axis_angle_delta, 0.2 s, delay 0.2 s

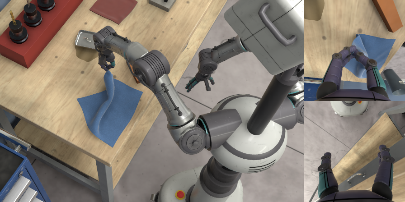R 274 30 904, 0 0 -100, 0 100 0, 83, tips 0 -50 96, 8 49 97, -8 49 97. L 387 351 991, 0 0 -100, -64 -77 0, 0, tips 0 2 97, 8 -2 98, -8 -2 97. Camera -440 510 2334, 43 -18 -88, -29 -96 5

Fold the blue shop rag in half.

right position: 0.0 0.0 0.0
left position: -2.4 -3.8 -3.5; rotation: 0.45 -0.28 0.85 15.6; thumb: 0.0 -1.6 -1.0; index: 0.0 1.4 -0.7; middle: 0.0 1.2 -0.7
